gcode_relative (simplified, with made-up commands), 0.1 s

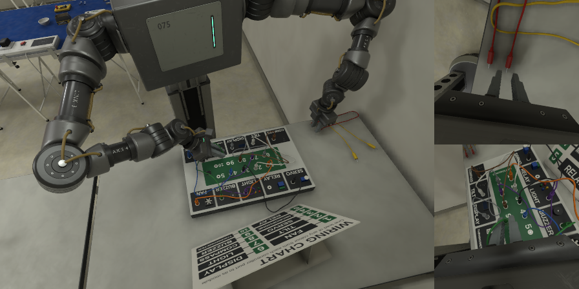R 342 3 124, 17 66 -73, 97 -25 0, 11. L 327 454 34, -1 0 -100, 100 -3 -1, 22. Base. Camera 774 -129 831, -55 15 -82, 36 93 -6

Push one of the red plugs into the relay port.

T1 G91 G1 X0.5 Y1.2 Z-11.8 A0.0 B0.0 C0.0 S0.0
T2 G91 G1 X-0.4 Y0.2 Z-4.0 A0.1 B-0.3 C-0.2 S21.9
